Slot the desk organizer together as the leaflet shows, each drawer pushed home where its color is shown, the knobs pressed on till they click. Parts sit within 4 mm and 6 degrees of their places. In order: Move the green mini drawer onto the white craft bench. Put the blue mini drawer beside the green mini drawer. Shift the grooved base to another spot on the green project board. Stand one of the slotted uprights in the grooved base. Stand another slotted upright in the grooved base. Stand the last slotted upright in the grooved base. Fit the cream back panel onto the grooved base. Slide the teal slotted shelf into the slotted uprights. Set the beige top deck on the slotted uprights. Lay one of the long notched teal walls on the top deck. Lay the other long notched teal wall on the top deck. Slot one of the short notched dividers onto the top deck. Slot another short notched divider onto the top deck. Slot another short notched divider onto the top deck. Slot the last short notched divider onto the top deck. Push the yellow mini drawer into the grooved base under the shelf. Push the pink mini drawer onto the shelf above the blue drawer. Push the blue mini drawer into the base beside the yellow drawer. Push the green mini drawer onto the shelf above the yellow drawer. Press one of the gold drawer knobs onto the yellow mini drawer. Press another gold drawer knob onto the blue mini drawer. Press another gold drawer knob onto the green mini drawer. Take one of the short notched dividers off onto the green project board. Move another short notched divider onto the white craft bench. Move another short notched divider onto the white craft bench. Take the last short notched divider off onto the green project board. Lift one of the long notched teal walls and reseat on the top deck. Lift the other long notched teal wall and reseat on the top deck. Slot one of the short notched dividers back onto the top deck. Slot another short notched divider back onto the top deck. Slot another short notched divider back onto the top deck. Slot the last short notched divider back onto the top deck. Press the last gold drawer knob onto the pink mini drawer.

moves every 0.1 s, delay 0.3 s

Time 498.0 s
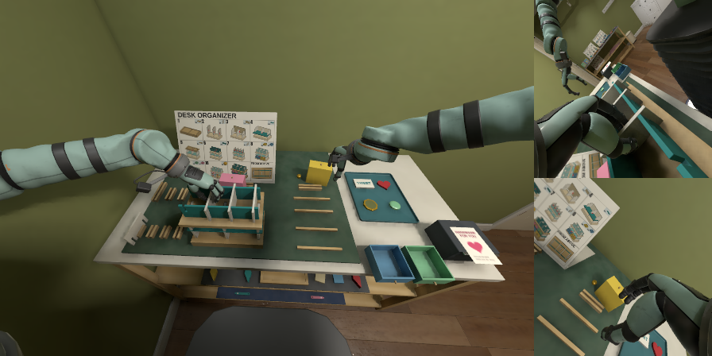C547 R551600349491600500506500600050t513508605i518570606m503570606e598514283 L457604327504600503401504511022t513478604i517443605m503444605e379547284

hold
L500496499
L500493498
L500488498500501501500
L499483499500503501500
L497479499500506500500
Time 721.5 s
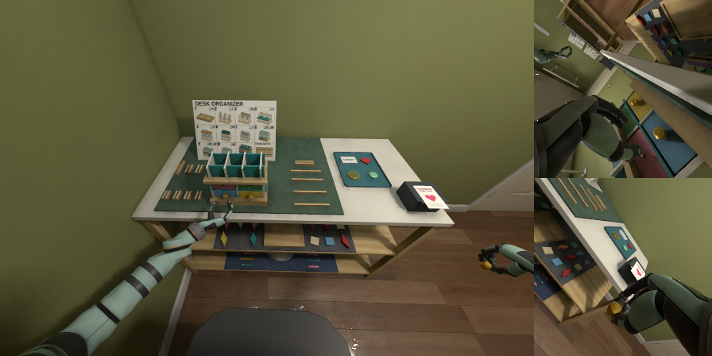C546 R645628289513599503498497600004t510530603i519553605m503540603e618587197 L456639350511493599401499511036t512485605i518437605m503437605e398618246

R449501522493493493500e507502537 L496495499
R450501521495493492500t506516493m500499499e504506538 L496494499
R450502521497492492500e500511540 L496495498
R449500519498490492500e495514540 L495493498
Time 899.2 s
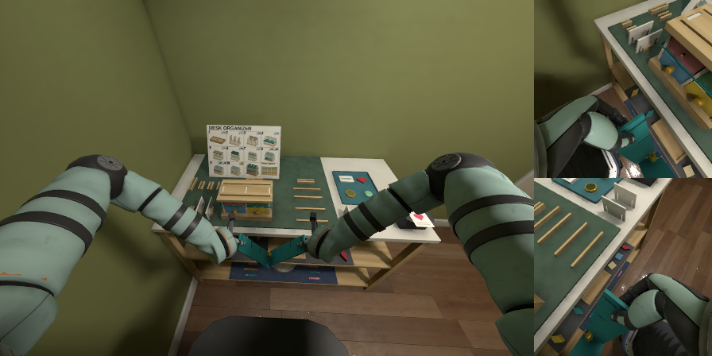C543 R529653324440569540576564502001t513532604i517546605m503545605e583554305 L475653327562569538577437487001t512468604i517454605m503454604e417559313

R500480498 L501481499
R500481498 L501481499
R499482499 L500481498
R499483498 L500482499
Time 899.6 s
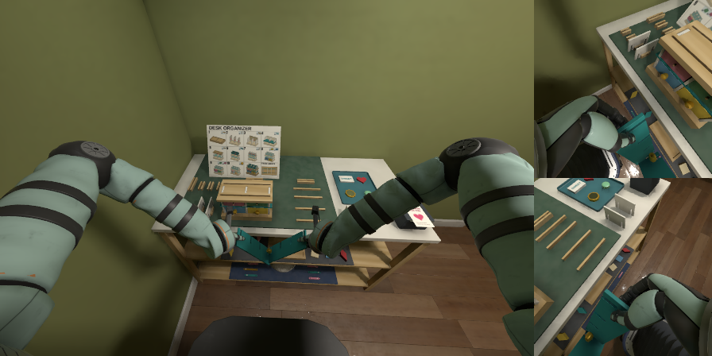C543 R529644324440569541577564503001t513532604i517546605m503545605e584547304 L475645327562568538577437487001t512468604i517454605m503454604e416551313

R500483498501500500500 L500484499
R500485498 L501485498
R500486499 L501486498
R500487499 L500487499
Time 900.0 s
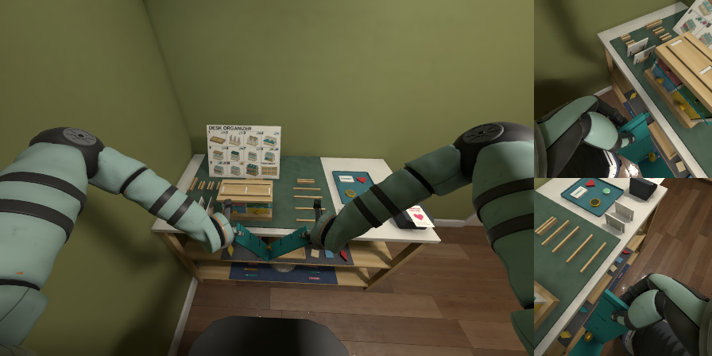C543 R529637324440569541577564503001t513532604i517546605m503545605e584540303 L475637327562568538577437487001t512468604i517454605m503454604e415545313

R500489499 L500488499501500500500
R500491499 L500490499
R500492499 L500491499
R500492499 L499492499
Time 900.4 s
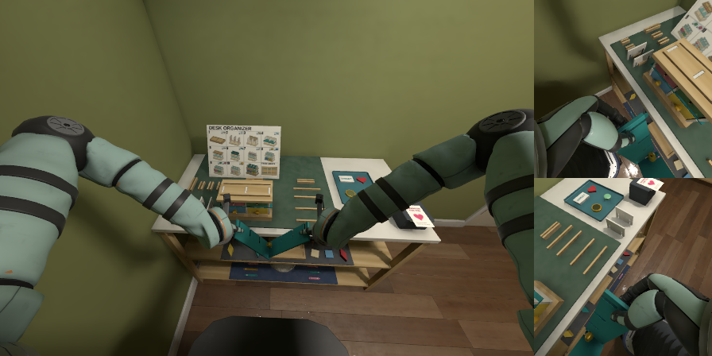C543 R529631324440569541577564504001t513532604i517546605m503545605e585535302 L475632326562568538577437487001t512468604i517454605m503454604e415540312

R500493499 L499494499
R500494499 L500495498
R500494498 L500495498
R500495498 L500496499
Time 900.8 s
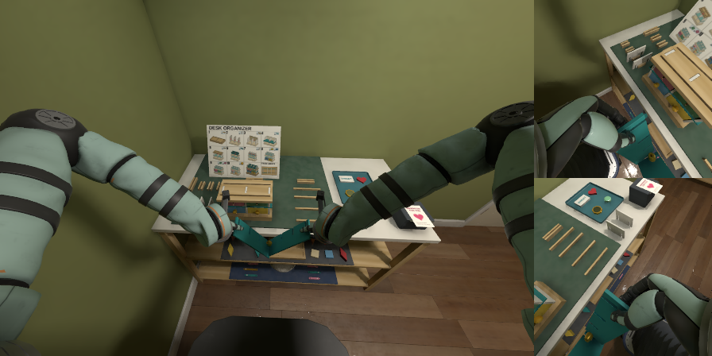C543 R529628324440569541577564504001t513532604i517546605m503545605e585532301 L475629327562568539577438486001t512468604i517454605m503454604e414537311

L500497499
R500497499 L500497499
hold
hold
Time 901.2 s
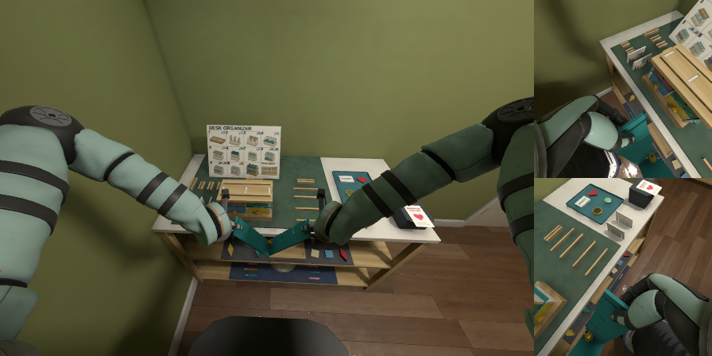C543 R529627324440569541577564504001t513532604i517546605m503545605e585530301 L475627326562568539577438486001t512468604i517454605m503454604e414535311

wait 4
B501499500
B502498500
B503497500
B504497500
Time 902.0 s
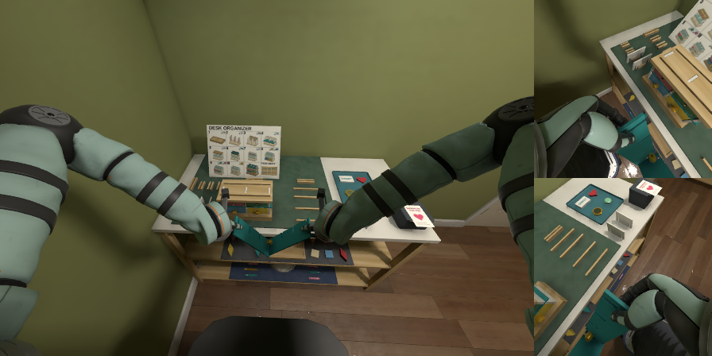C543 R529626324440569541577564504001t513532604i517546605m503545605e585529301 L475627326562568539577438486001t512468604i517454605m503454604e414535311

B504496500
B504496500
R500498499 B505495500
B506494500
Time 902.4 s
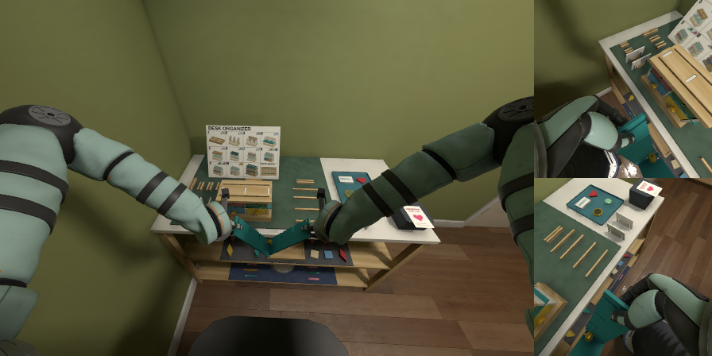C543 R529626324440569541577564504001t513532604i517546605m503545605e585529301 L475627327562568539577438486001t512468604i517454605m503454604e414535311

B507494500
B507494500
B507493500
B508493500
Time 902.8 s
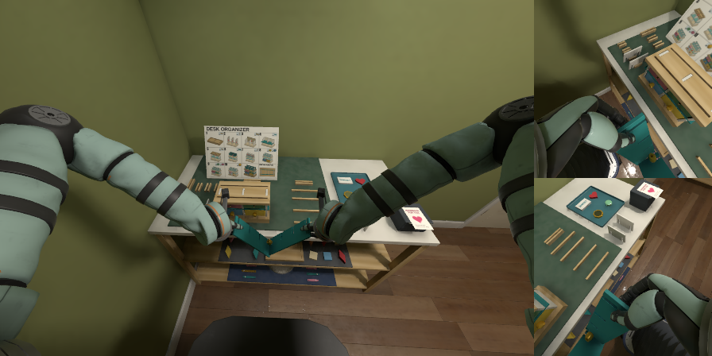C543 R529626324440569541577564504001t513532604i517546605m503545605e586529301 L475627326562568539577438486001t512468604i517454605m503454604e414535311

B509492499
B509491499
B509491500
B510491500
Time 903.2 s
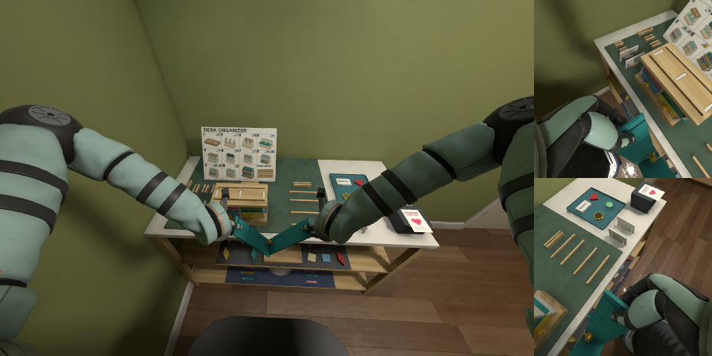C543 R529626324440569541577564504001t513532604i517546605m503545605e585529301 L475627326562568539577438486001t512468604i517454605m503454604e414535311

B511491500
B511490500
B511490500
B511490500
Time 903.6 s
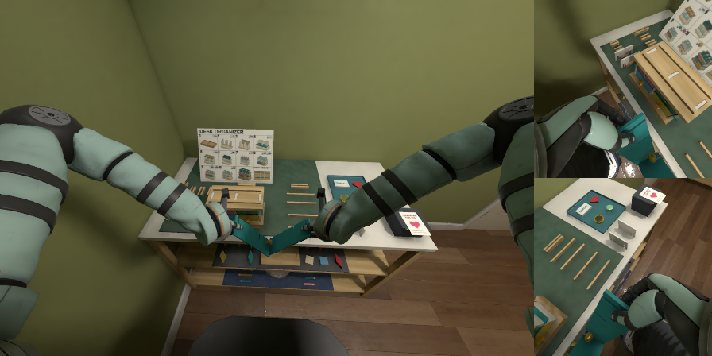C543 R529626324440569541577564504001t513532604i517546605m503545605e585529301 L475627326562568539577438486001t512468604i517454605m503454604e414535311

B511489500
B512489500
B512489500
B512488499
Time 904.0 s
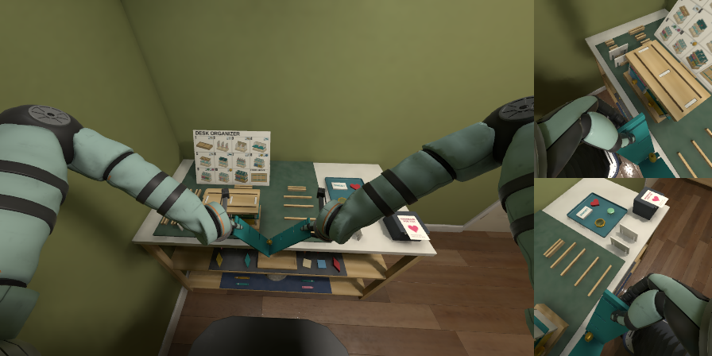C543 R529626324440569541577564503001t513532604i517546605m503545605e585529301 L475627326562568539577438486001t512468604i517454605m503454604e414535311

B512488499
B513489500
B513489500
B512488500
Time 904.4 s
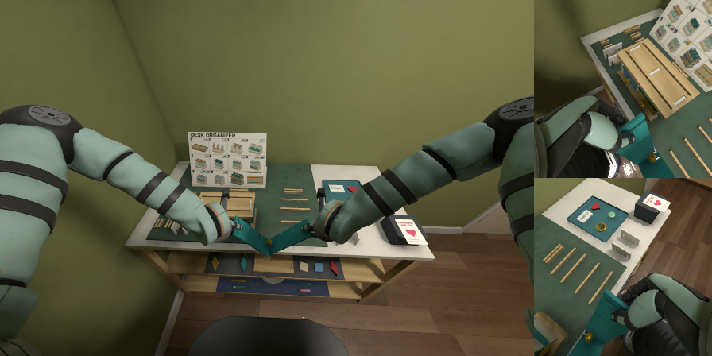C543 R529626324440569541577564504001t513532604i517546605m503545605e585529301 L475627326562568539577438486001t512468604i517454605m503454604e414535311

B512488500
B513489500
B513489500
B512488500
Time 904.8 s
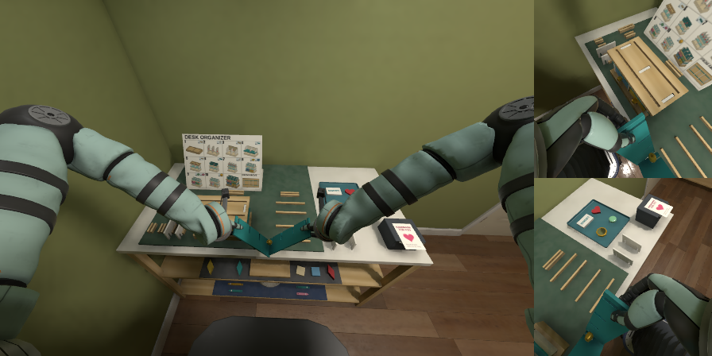C543 R529626324440569541577564503001t513532604i517546605m503545605e585529300 L475627326562568539577438486001t512468604i517454605m503454604e414535311

B512488500
B512489500
B512489499
B511489499
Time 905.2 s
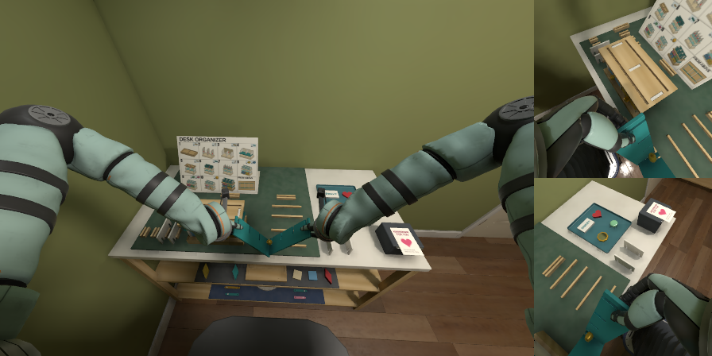C543 R529626324440569541577564503001t513532604i517546605m503545605e585529301 L475627326562568539577438486001t512468604i517454605m503454604e414535311

B511490500
B511490500
B511490500
B510491500
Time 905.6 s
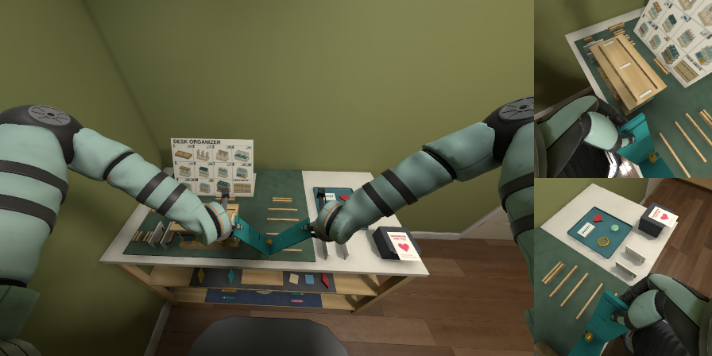C543 R529626324440569541577564503001t513532604i517546605m503545605e585529301 L475627326562568539577438486001t512468604i517454605m503454604e414535311

B510491500
B509491500
B509492500
B508493500
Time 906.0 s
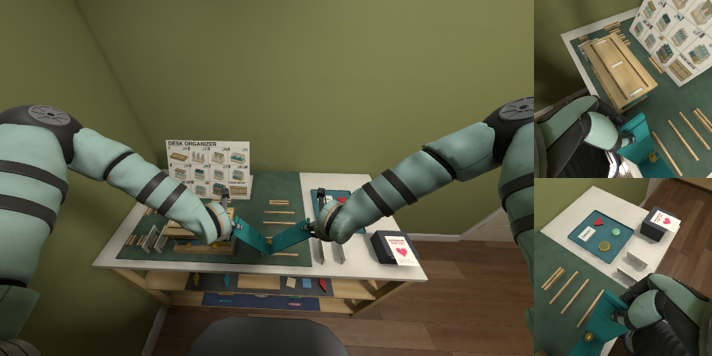C543 R529626324440569541577564503001t513532604i517546605m503545605e585529301 L475627326562568539577438486001t512468604i517454605m503454604e414535311

B508493500
Lt500485494m501505498 B507493500
B507494500
B506494499
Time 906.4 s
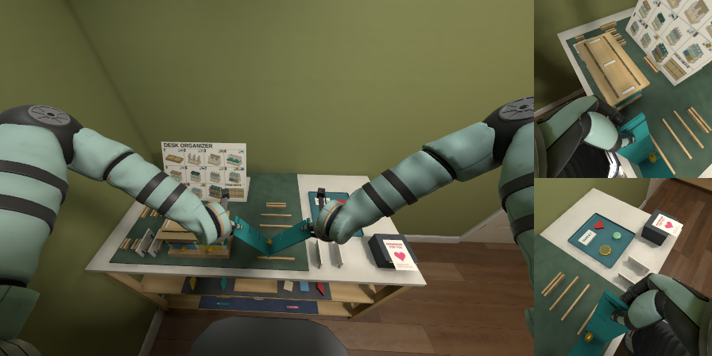C543 R529626324440569541577564504001t513532604i517546605m503545605e585529301 L475627326562568539577438486001t512468604i517454605m503454604e414535311

Rt500514495i500491497m500495498 B505495499
B505496500
B505496500
B504496500
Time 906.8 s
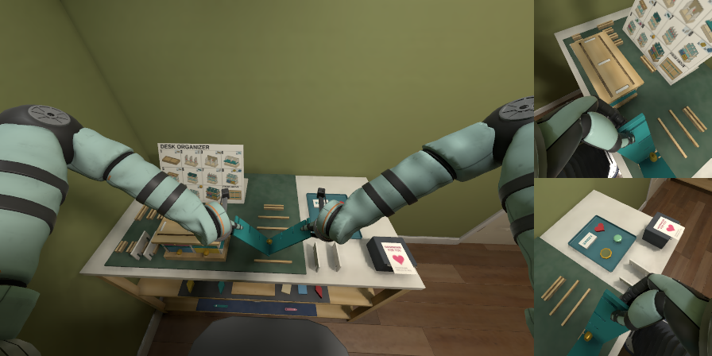C543 R529626324440569541577564503001t513532604i517546605m503545605e585529301 L475627326562568539577438486001t512468604i517454605m503454605e414535311

B503497500
hold
B501499500
hold
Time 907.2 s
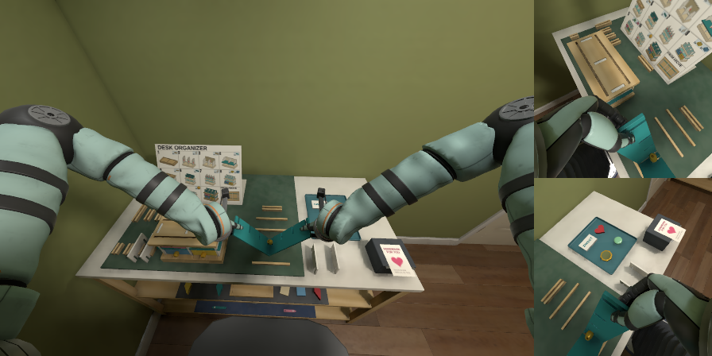C543 R529626324440569541577564504001t512531604i517545605m503546605e585529301 L475627326562568539577438486001t512468604i517454605m503454605e414535311

hold
hold
hold
hold
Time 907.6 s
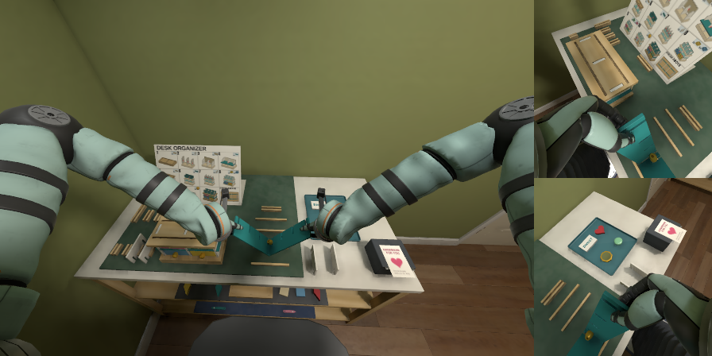C543 R529626324440569541577564504001t512531604i517545605m503546605e585529301 L475627326562568539577438486001t512468604i517454605m503454605e414535311

hold
R500499500 L500499500t502485494
hold
R500500500 L500499500
R500500500 L500500500
R500500501 L500500501
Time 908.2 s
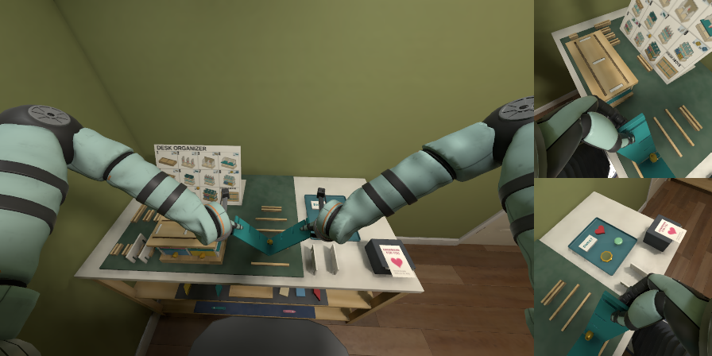C543 R529626324440569541577564504001t512531604i517545605m503546605e585529301 L475627327562568539577438486001t512468604i517454605m503454605e414535311

R500500502 L500500501
R500500502 L500501501
R501500502 L500502502
R501501503 L500501503
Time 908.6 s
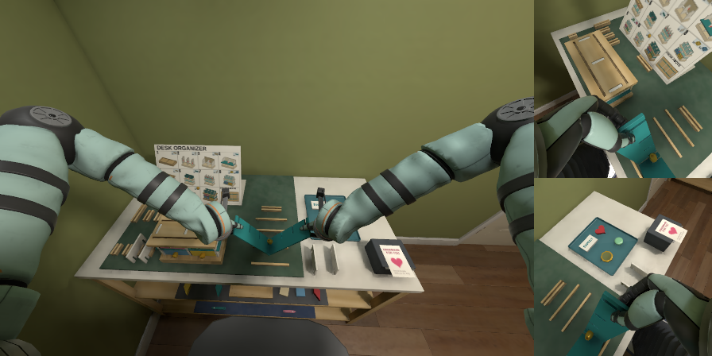C543 R529627325440569541577564503001t512531604i517545605m503546605e585530301 L475628327562568539577438486001t512468604i517454605m503454605e414535311

R500501503 L500501503
R500501503 L500501503
R500502503499500500500 L500501504499500500500
R500502503 L500502504
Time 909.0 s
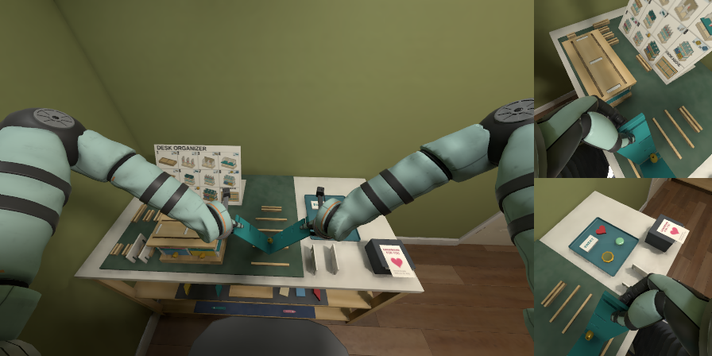C543 R529628326440569541577564503001t512531604i517545605m503546605e585531301 L475629329562568539577438486001t512468604i517454605m503454605e414536311

R500502503 L500502503
R501502503 L500501503
R501502503t502515494 L500501503
R500502503 L500501503
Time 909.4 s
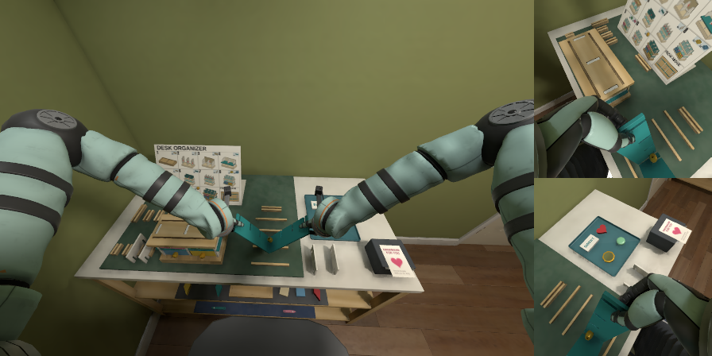C543 R529629328440569540577564503001t512531604i517545605m503546606e584531302 L475630331562569538577437487001t512468604i517454605m503454605e415537311

R500502503 L500502504
R500502503 L500502504
R500501504 L501502504
R500501504 L501501503
